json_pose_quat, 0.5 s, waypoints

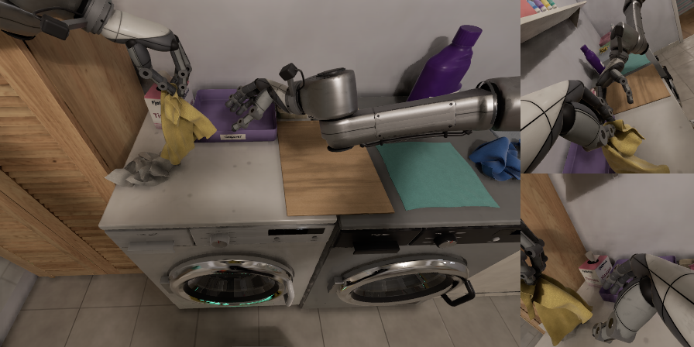R 619 60 204, -12 81 -58, 99 15 1, 59, tips 12 13 134, 25 89 136, 7 89 135, -11 89 131. L 591 176 285, 4 -9 -100, -36 93 -10, 0, tips 19 -51 131, 25 -64 136, 6 -60 134, -11 -57 131. Base. Head 0 49. Camera 134 0 555, 66 0 -75, 0 -100 0
{"right": {"position": [0.619, 0.060, 0.204], "rotation": [0.345, -0.577, -0.676, -0.302], "gripper": 0.059, "thumb": [0.012, 0.013, 0.134], "index": [0.025, 0.089, 0.136], "middle": [0.007, 0.089, 0.135], "ring": [-0.011, 0.089, 0.131]}, "left": {"position": [0.591, 0.176, 0.285], "rotation": [0.009, -0.182, 0.982, -0.049], "gripper": 0.000, "thumb": [0.019, -0.051, 0.131], "index": [0.025, -0.064, 0.136], "middle": [0.006, -0.060, 0.134], "ring": [-0.011, -0.057, 0.131]}, "base": [0.000, 0.000, 0.000], "head": [0.000, 0.851]}

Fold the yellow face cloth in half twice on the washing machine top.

{"right": {"position": [0.617, 0.098, 0.190], "rotation": [0.361, -0.587, -0.648, -0.326], "gripper": 0.060, "thumb": [0.013, 0.013, 0.134], "ring": [-0.011, 0.090, 0.131]}, "left": {"position": [0.592, 0.177, 0.285], "rotation": [0.009, -0.178, 0.983, -0.049], "thumb": [0.020, -0.067, 0.122], "index": [0.023, -0.048, 0.129], "middle": [0.006, -0.055, 0.132], "ring": [-0.011, -0.058, 0.132]}}
